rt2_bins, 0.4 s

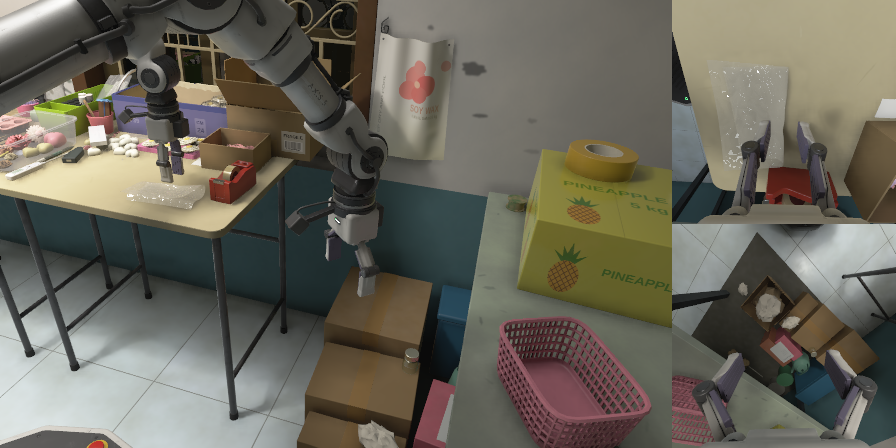R 633 -127 784, 0 0 -100, 0 100 0, 96. L 453 373 794, 0 1 -100, 67 74 1, 34. Camera 300 -670 1253, 42 75 -50, 88 -47 4

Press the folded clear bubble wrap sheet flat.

0 128 128 128 128 128 128 0 151 116 127 128 128 130 164
